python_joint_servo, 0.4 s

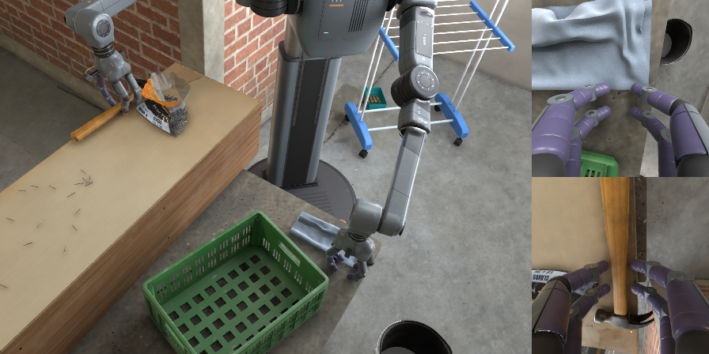R joints 96 147 -96 100 -86 91 -87, 138 -697 270, 10 15 -98, -76 -63 -17, 34, tips 22 -27 176, 22 27 176, -22 27 176, -22 -27 176. L joints 64 -9 -78 20 -114 72 76, 700 -93 19, 0 0 -100, 70 71 0, 32, tips 22 26 176, 22 -25 176, -22 -25 176, -22 25 176. Torso joints 761. Camera 1405 -593 1354, -62 19 -76, 22 97 7
right.servo_j([1.682, 2.559, -1.684, 1.742, -1.496, 1.580, -1.514])
right.gripper.move(0.034)
right.move_thumb(0.022, -0.027, 0.176)
right.move_index(0.022, 0.027, 0.176)
right.move_middle(-0.022, 0.027, 0.176)
right.move_ring(-0.022, -0.027, 0.176)
left.servo_j([1.120, -0.163, -1.362, 0.357, -1.990, 1.253, 1.330])
left.gripper.move(0.032)
left.move_thumb(0.022, 0.026, 0.176)
left.move_index(0.022, -0.025, 0.176)
left.move_middle(-0.022, -0.025, 0.176)
left.move_ring(-0.022, 0.025, 0.176)
torso.move(0.761)

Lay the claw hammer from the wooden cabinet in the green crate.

right.servo_j([1.684, 2.554, -1.688, 1.734, -1.495, 1.581, -1.516])
right.gripper.move(0.036)
right.move_thumb(0.022, -0.024, 0.176)
right.move_index(0.022, 0.028, 0.177)
right.move_middle(-0.022, 0.025, 0.176)
right.move_ring(-0.022, -0.025, 0.176)
left.servo_j([1.118, -0.167, -1.363, 0.350, -1.991, 1.248, 1.329])
left.move_index(0.022, -0.026, 0.176)
